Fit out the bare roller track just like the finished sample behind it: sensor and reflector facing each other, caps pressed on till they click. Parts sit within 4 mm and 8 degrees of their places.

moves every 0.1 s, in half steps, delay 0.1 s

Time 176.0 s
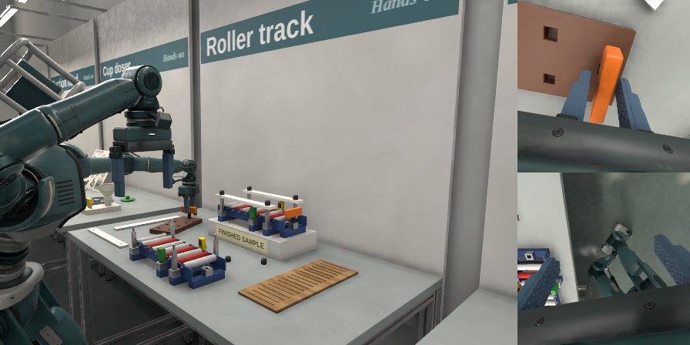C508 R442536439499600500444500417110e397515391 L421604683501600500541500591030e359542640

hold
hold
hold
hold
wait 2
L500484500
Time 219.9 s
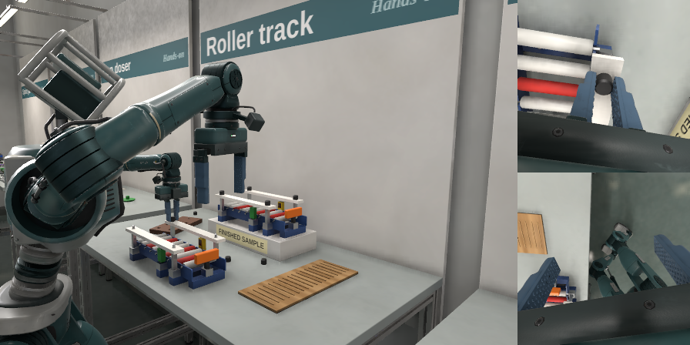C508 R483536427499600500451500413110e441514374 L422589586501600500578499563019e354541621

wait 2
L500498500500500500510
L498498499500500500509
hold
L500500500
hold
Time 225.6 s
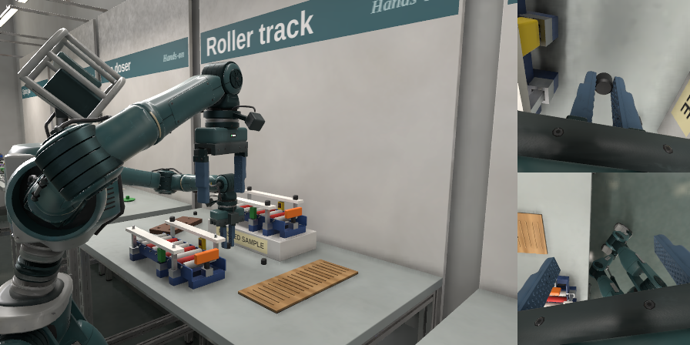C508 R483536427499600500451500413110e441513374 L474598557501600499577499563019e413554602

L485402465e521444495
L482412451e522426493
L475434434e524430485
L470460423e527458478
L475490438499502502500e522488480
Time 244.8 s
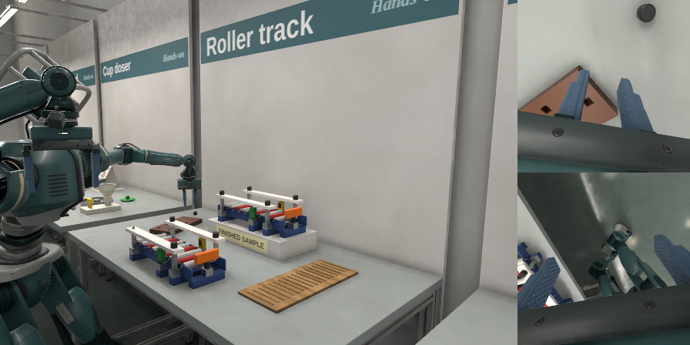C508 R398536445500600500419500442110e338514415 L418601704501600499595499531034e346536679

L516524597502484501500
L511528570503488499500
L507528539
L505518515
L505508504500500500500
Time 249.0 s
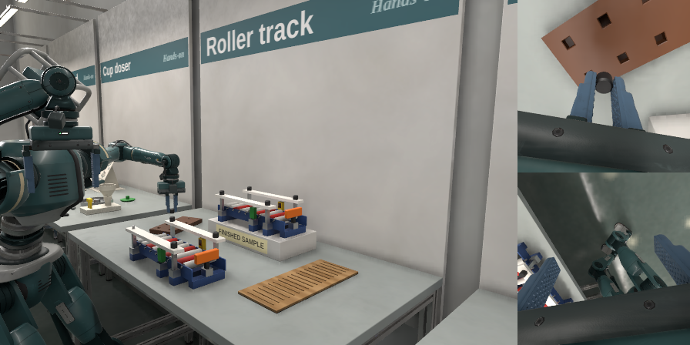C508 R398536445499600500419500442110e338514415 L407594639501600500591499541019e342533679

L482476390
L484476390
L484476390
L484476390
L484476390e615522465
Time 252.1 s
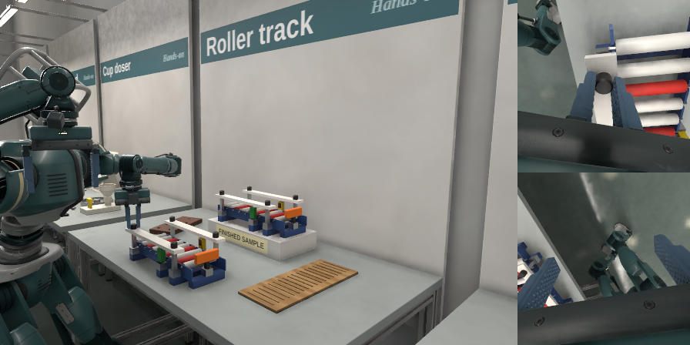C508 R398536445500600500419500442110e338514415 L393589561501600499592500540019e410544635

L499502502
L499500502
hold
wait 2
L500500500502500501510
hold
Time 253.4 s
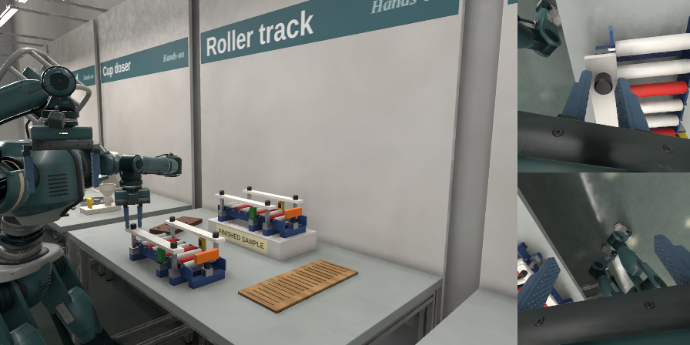C508 R398536445499600500419500442110e338514415 L393588562500600500592500540029e410544634

L502438501500500500540
L506418508499500502540e495436509
L520412526499500502540e480426537
L534418548500500500540e463432557
L545430565500500500540e452454570
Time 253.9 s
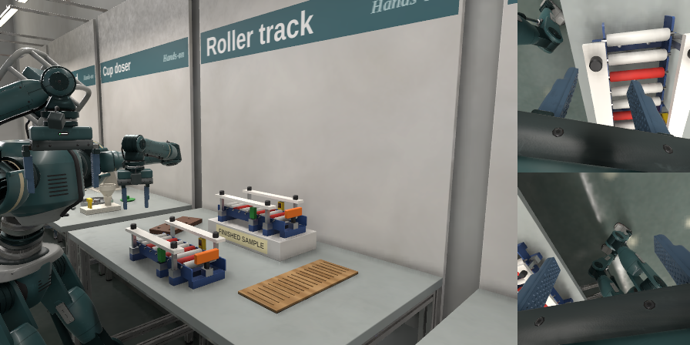C508 R398536445499600500419500442110e338514415 L396570565500600500592500540062e409532637

L550440573500500500540e448472568
L550448575500500500534e446476561
L547454570e451482553
L536464553e467490533
L524478534e479488518
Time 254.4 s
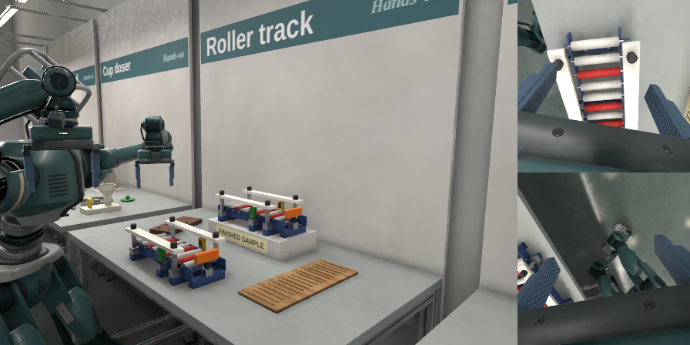C508 R398536445500600500419500442110e338514415 L408556583500600499592500540107e396524654

L512488515
hold
hold
L500502500
hold
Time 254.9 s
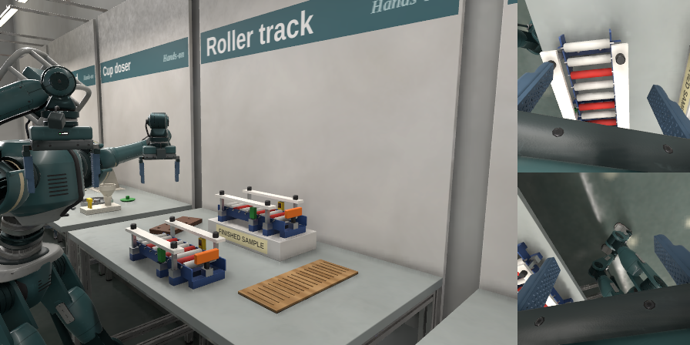C508 R398536445499600500419500442110e338514415 L411553586500600500592500540110e393522656

hold
hold
hold
hold
hold
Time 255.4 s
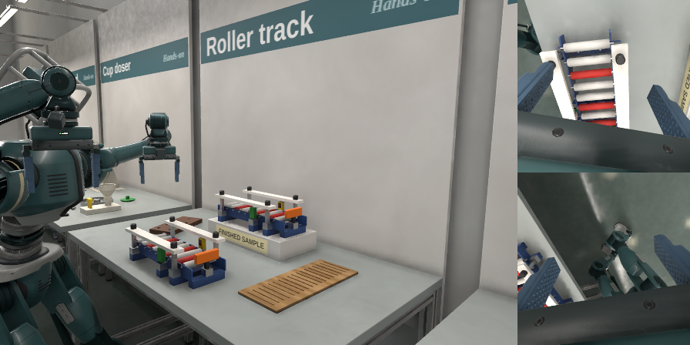C508 R398536445499600500419500442110e338514415 L411554586500600500592500540110e393522656

done
